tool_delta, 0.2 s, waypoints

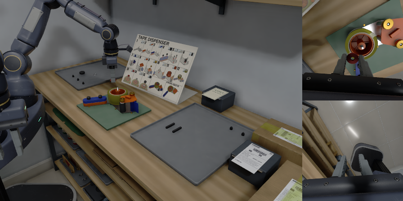R -329 376 446, 0 100 0, -94 0 -34, 30. L -186 477 1114, -1 100 0, 15 0 -99, 29. Base. Camera 607, 0 47 88, 100 0 0

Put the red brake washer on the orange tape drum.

R500500500 L516520503500501500490 B500500500
